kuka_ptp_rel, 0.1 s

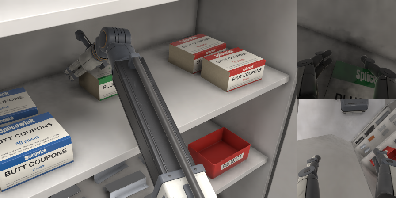R joints 0 109 249 0 -109 -90, 683 -170 1161, 0 0 -100, 0 100 0, 126, tips 0 -75 146, 12 74 147, -12 74 147. L joints 29 110 275 -14 -60 125, 760 623 1271, 56 55 -62, 81 -54 24, 71, tips 0 44 146, 12 -44 147, -12 -44 147. Torso joints 677. Camera -189 311 1762, 85 9 -52, 12 -99 3

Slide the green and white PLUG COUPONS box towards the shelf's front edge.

L: PTP_REL {A1 -0.15, A2 -0.03, A3 -2.6, A4 0.10, A5 -0.07, A6 0.05}
L: GRIP(82.2)
L: SET_thumb({thumb_x 0.0, thumb_y 1.4, thumb_z 0.0})
